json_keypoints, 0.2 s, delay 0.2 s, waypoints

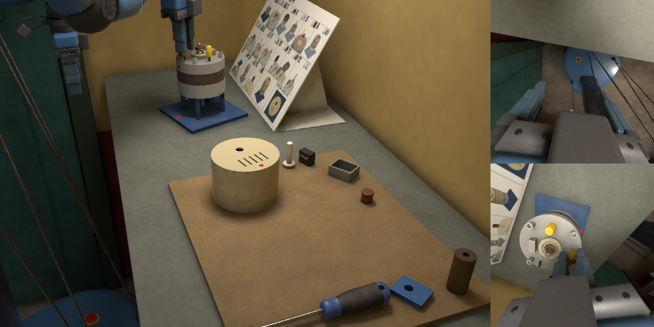R 424 198 1042, 0 0 -100, -73 -68 0, 18. L 161 212 977, 0 0 -100, 0 -100 0, 94. Base. Camera 246 -959 1406, 23 83 -51, 96 -28 -1
{"right": {"points": [424.0, 197.8, 1162.0, 437.5, 210.7, 1042.0, 410.0, 185.0, 1042.0]}, "left": {"points": [161.2, 211.6, 1097.0, 161.1, 154.5, 977.0, 161.1, 268.5, 977.0]}, "base": [0.0, 0.0, 0.000]}

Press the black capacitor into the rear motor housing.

{"right": {"points": [426.3, 197.5, 1170.0, 440.8, 211.7, 1049.9, 410.5, 182.9, 1050.1]}, "left": {"points": [160.8, 211.5, 1096.6, 160.8, 154.5, 976.6, 160.8, 268.5, 976.6]}, "base": [0.1, 0.3, 0.000]}
